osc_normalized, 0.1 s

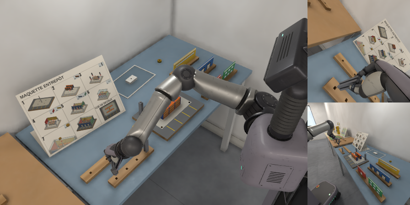R 573 -18 863, 0 0 -100, 85 -53 0, 4, tips 12 27 104, 13 51 106, 5 37 53, -9 36 47. Base. Camera 310 604 1809, 12 -71 -69, -99 -16 -1

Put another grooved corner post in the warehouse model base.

[0.000, 0.000, 0.000, 0.000, 0.000, 0.000, 1.00, 0.000, 0.000, 0.000, 0.000, 0.000, 0.000, 0.000, 0.000, 0.000, 0.000, 0.000, 0.000, 0.000, 0.000, -0.022]
